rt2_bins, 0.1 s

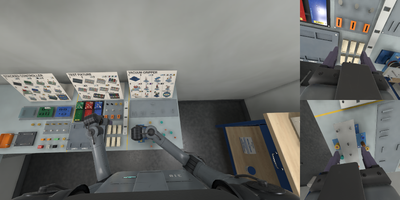R 214 74 158, 0 1 -100, 100 -1 0, 68. L 298 349 155, 0 0 -100, 0 -100 0, 71. Base. Camera 212 -2 980, 31 -1 -95, -3 -100 0

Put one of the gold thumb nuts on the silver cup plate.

0 136 121 133 129 128 121 150 128 128 128 128 128 128 63 128 128 128
